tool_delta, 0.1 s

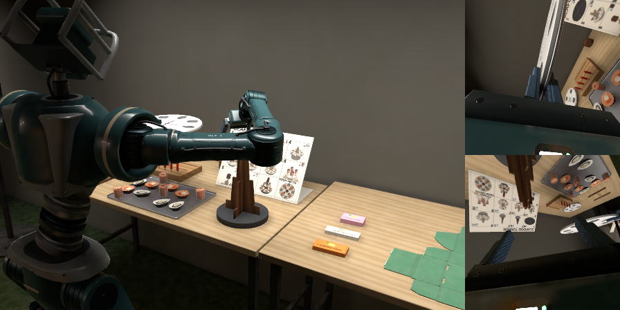R 27 403 1439, -20 67 72, -96 0 -27, 110. L -329 462 1646, 48 -3 88, 2 100 3, 10. Base. Camera 1543, 0 32 95, 100 0 0

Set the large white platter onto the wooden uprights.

R500500499500500500500 L500497500504500500490 B501468501
